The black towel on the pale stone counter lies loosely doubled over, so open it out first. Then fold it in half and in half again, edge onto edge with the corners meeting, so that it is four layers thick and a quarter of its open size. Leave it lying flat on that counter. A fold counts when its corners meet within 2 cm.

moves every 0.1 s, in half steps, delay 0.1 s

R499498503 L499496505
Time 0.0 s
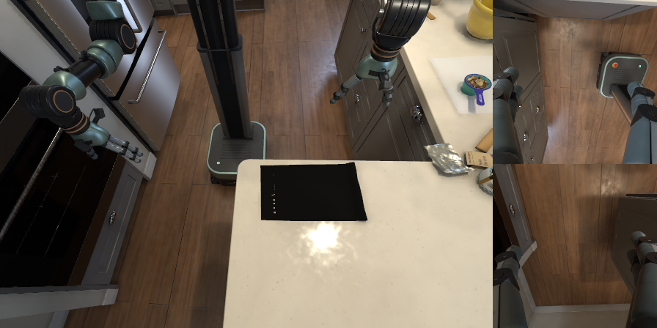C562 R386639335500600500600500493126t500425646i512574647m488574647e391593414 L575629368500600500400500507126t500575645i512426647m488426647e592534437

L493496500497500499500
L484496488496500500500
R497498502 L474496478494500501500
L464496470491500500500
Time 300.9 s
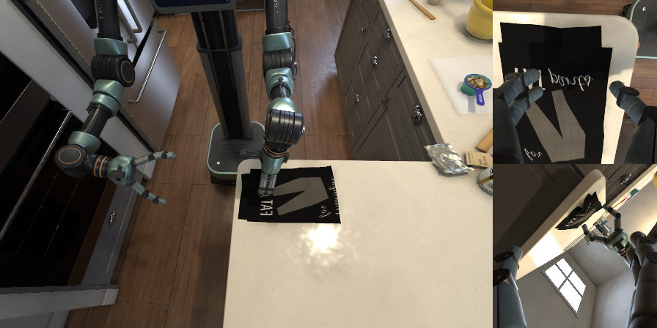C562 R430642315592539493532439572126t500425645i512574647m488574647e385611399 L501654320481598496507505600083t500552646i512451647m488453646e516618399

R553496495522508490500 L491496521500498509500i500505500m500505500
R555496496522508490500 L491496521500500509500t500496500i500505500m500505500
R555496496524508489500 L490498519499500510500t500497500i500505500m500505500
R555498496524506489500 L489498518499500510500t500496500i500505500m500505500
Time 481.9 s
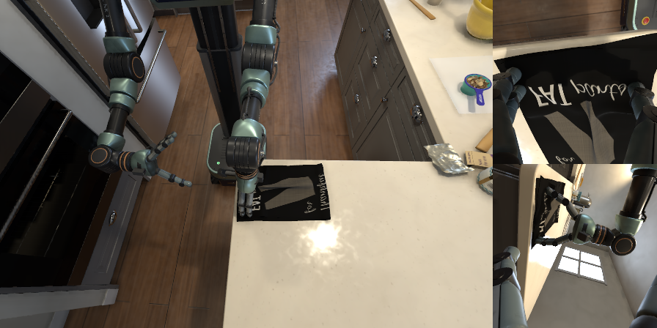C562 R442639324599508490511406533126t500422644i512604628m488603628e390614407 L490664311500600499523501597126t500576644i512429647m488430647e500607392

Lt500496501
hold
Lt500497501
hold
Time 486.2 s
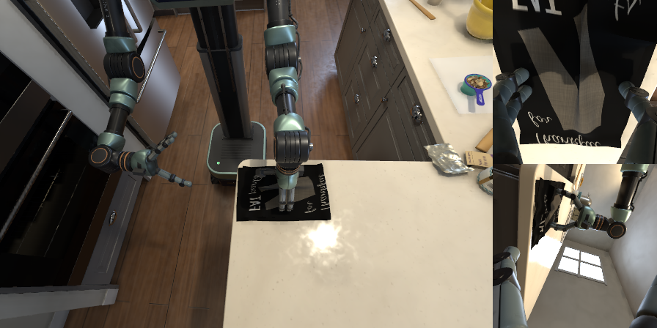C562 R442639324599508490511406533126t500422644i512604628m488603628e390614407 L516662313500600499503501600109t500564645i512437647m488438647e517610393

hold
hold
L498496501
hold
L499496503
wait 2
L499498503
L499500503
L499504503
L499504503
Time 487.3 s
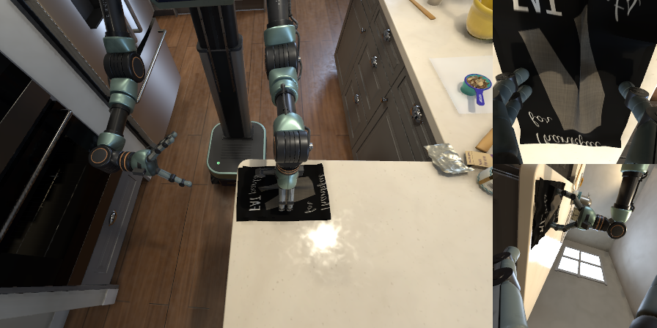C562 R442639324599508490511406533126t500422644i512604628m488603628e390614407 L516663313500600499503501600109t500564645i512437647m488438647e517610393

L499504503
L499504503
L501504502
L501504502
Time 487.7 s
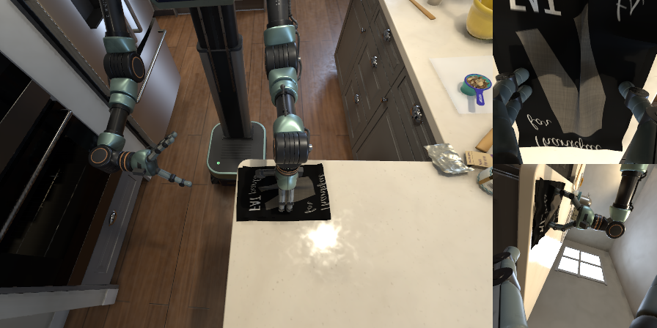C562 R442639324599508490511406533126t500422644i512604628m488603628e390614407 L516664313500600498503502600109t500564645i512437647m488438647e517610394

L499506503
L499498503
hold
hold
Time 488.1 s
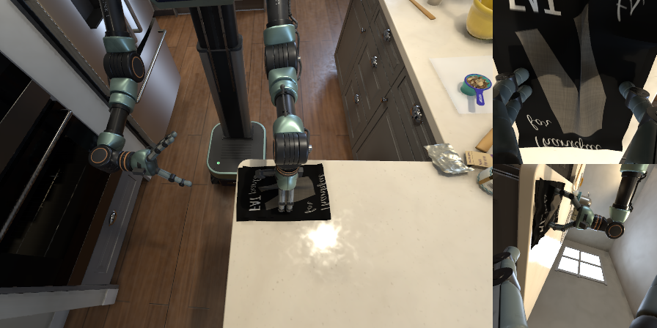C562 R442639324599508490511406533126t500422644i512604628m488603628e390614407 L516664312500600499503501600110t500564645i512437647m488437647e517610393

hold
Lt500499501
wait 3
L499502503
hold
L499504503
Lt500499500
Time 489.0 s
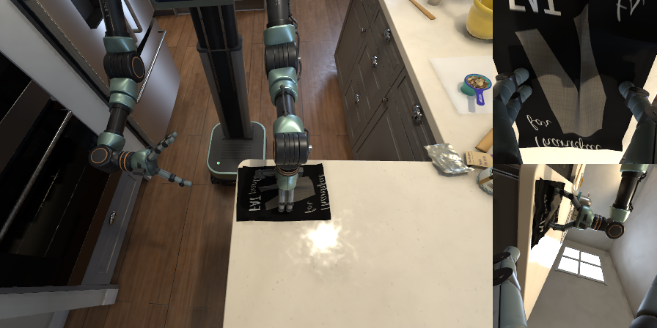C562 R442639324599508490511406533126t500422644i512604628m488603628e390614407 L516664312500600499503501600110t500564646i512437647m488437647e517610393

L499502503
hold
hold
L501504502
Lm500499499
L499502503
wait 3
Lt500498500
L499504503500500500500
Lm500501501
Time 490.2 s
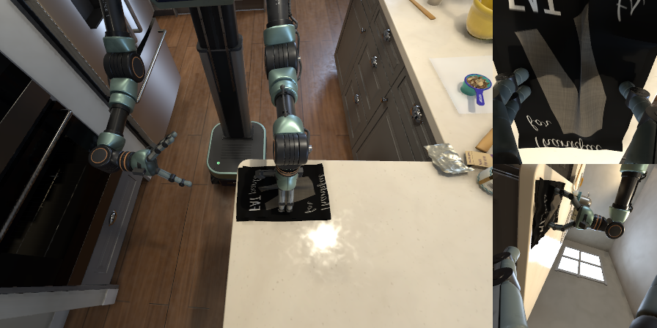C562 R442639324599508490511406533126t500422644i512604628m488603628e390614407 L516664312500600499503501600111t500564645i512437647m488436646e517610393

L501502502
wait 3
L499504503t500498501
Lm500501500
hold
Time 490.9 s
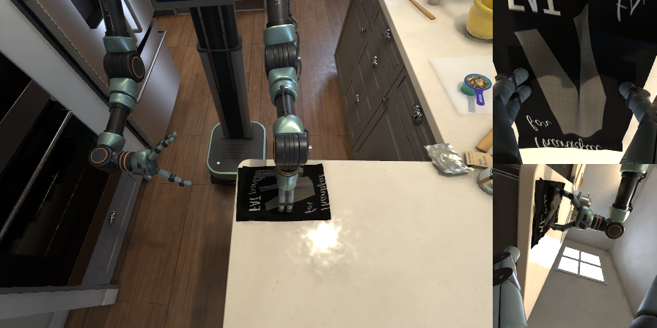C562 R442639324599508490511406533126t500422644i512604628m488603628e390614407 L516664313500600499503501600110t500564645i512437647m488437647e517610393

Li500501500
hold
L501502502t500498501
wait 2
Lt500507500i500491500m500492500
L499504503t500509500i500489500m500490500
Lt500510500i500489500m500489500
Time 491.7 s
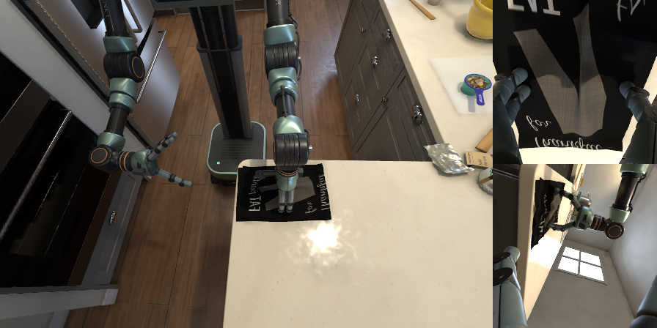C562 R442639324599508490511406533126t500422644i512604628m488603628e390614407 L516664312500600500503500600112t500565646i512436647m488436647e517609393

Lt500506499i500494499m500493499
L500502504t500502500
Li500499500m500499500
L500504504t500497501i500502501m500502501
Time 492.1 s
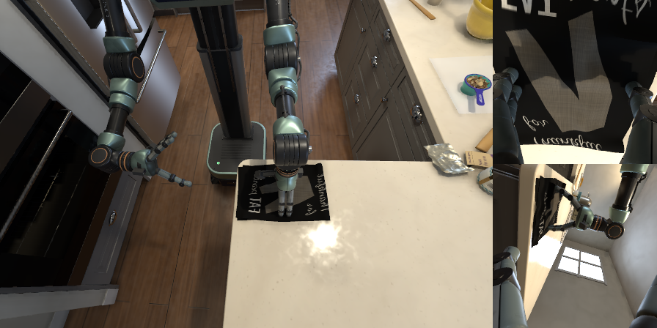C562 R442639324599508490511406533126t500422644i512604628m488603628e390614407 L516664312500600500503500600126t500573646i512424646m488424646e517609393

Lt500493502i500506503m500507503
Lt500487503i500511504m500511504
Lt500484504i500513504m500513504
L501504502t500486503
Lt500491502i500506502m500507502
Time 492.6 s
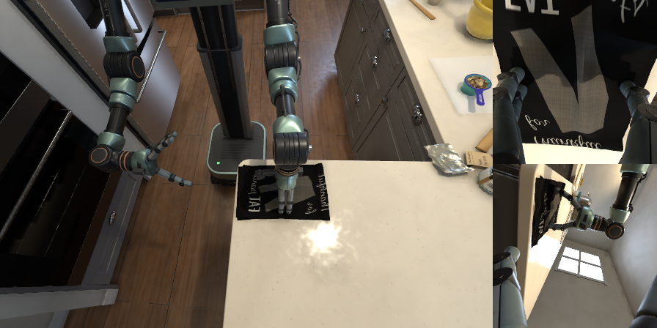C562 R442639324599508490511406533126t500422644i512604628m488603628e390614407 L516664313500600499503501600115t500565648i512433649m488432649e517609393

Lt500495500i500502500m500503500
L501506502t500499500i500500499m500500499
Lt500501499i500498499m500499499
Li500498499m500499499
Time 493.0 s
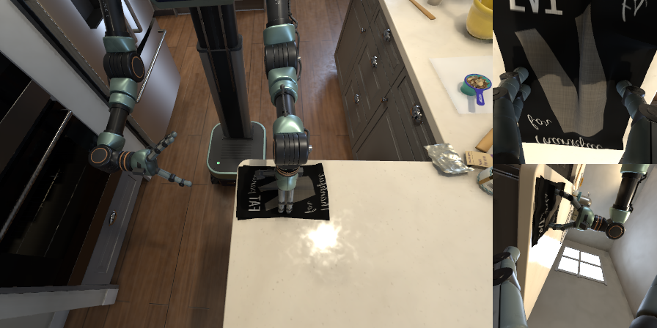C562 R442639324599508490511406533126t500422644i512604628m488603628e390614407 L516664312500600499503501600110t500562648i512435649m488435649e517609392

L500504504t500502499i500498499m500499499
Lt500502499m500499499
Lt500502499i500499499m500499499
Li500499499m500499499
Lt500501499
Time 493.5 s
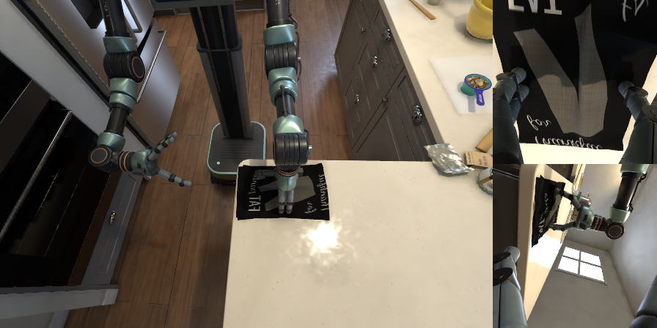C562 R442639324599508490511406533126t500422644i512604628m488603628e390614407 L516664312500600499503501600114t500564647i512433648m488433647e517609393

Lt500501499
L501500502
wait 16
Lt500501501i500499500m500499500
L500500504t500505501i500497500m500497500
Lt500508500i500494499m500494500
Lt500508499
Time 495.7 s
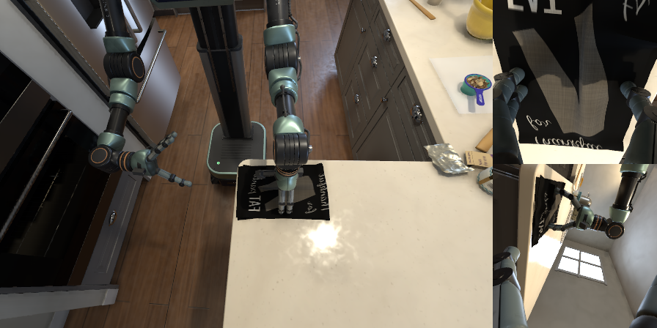C562 R442639324599508490511406533126t500422644i512604628m488603628e390614407 L516664312500600499503501600119t500567646i512431647m488431647e517610393

Lt500506499i500496499m500497500
Li500497500m500499500
Lt500502500i500498500
hold
Li500501500m500499499
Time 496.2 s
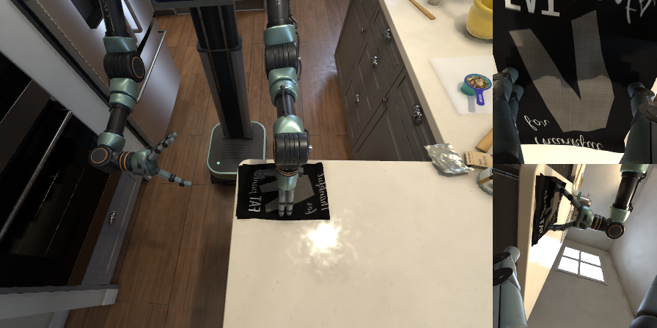C562 R442639324599508490511406533126t500422644i512604628m488603628e390614407 L516664313500600499503501600126t500576645i512425646m488426647e517610393

hold
Li500501500
hold
Lm500499500
Lt500499499
Lm500500501
Li500501501
Lt500499500
